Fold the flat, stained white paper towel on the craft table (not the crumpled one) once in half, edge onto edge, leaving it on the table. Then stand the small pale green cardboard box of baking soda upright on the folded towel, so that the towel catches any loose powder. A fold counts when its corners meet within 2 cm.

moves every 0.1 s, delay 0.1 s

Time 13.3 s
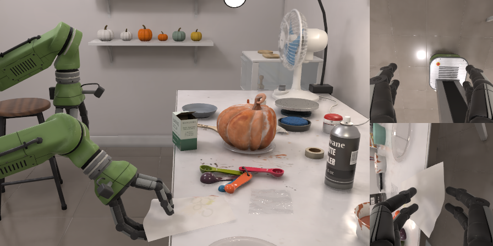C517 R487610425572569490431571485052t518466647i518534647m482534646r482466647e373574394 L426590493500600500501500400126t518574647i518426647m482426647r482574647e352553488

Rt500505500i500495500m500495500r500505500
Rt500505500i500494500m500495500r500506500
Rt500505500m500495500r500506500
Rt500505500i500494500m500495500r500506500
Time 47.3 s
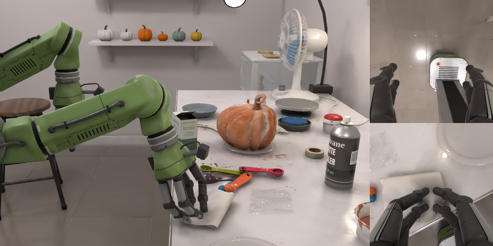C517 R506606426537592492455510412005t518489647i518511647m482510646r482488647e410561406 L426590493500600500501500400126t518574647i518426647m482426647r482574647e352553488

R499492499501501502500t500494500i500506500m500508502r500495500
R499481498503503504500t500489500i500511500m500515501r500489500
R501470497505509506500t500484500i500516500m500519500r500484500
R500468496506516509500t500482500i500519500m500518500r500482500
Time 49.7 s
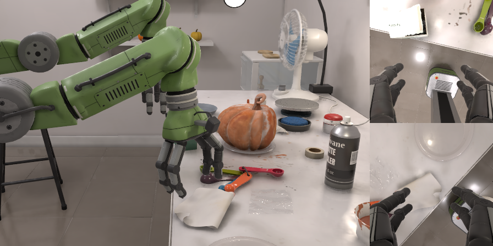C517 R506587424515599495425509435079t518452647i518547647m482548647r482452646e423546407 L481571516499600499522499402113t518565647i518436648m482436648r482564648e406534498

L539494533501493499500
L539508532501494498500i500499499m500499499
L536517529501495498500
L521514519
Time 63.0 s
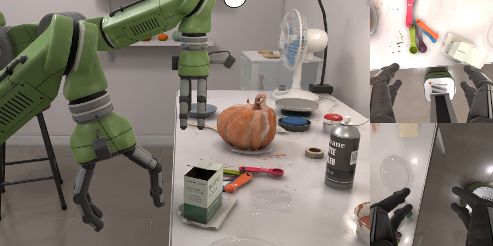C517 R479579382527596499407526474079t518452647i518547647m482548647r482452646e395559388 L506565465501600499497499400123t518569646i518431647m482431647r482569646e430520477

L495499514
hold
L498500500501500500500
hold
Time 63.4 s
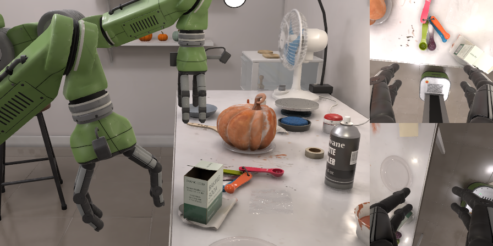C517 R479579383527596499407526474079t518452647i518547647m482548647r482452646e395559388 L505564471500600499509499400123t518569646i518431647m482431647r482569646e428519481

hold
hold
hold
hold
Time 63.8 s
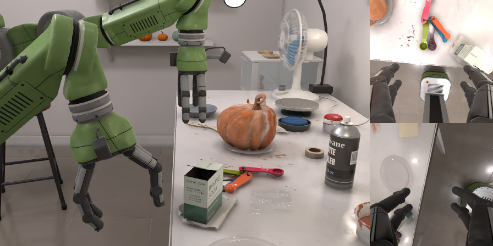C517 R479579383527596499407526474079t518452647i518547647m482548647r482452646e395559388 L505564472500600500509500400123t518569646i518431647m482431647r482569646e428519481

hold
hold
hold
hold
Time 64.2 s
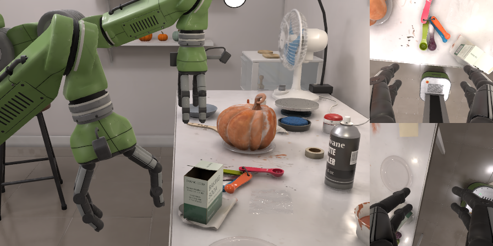C517 R479579383527596499407526474079t518452647i518547647m482548647r482452646e395559388 L505564471500600500509500400123t518569646i518431647m482431647r482569646e428519481

hold
hold
hold
hold
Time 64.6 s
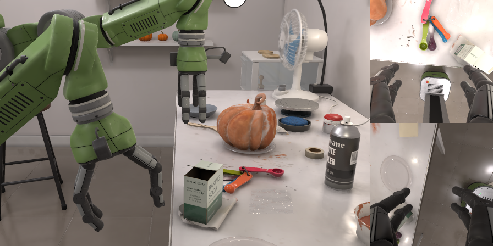C517 R479579383527596499407526474079t518452647i518547647m482548647r482452646e395559388 L505564471500600500509500400123t518569646i518431647m482431647r482569646e428519481

done
